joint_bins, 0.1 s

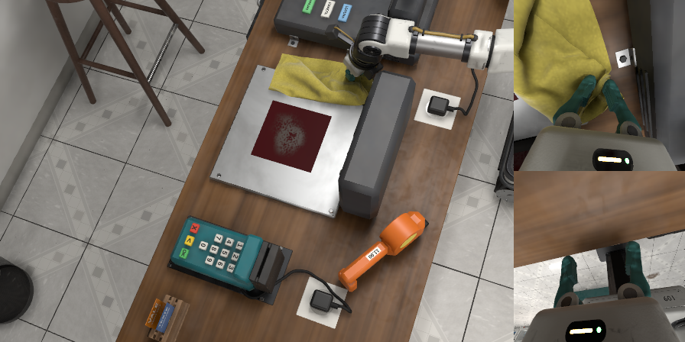R joints -32 20 2 104 -1 55 35, 399 46 58, 1 0 -100, 0 -100 0, 72. L joints 35 79 70 32 119 -76 -38, 654 351 18, 23 -8 -97, -52 -85 -6, 11. Torso joints 610. Camera 437 1037 1256, 26 -29 -92, -92 -36 -14

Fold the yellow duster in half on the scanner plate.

128 128 128 128 128 128 128 255 128 128 128 128 128 128 128 47 128
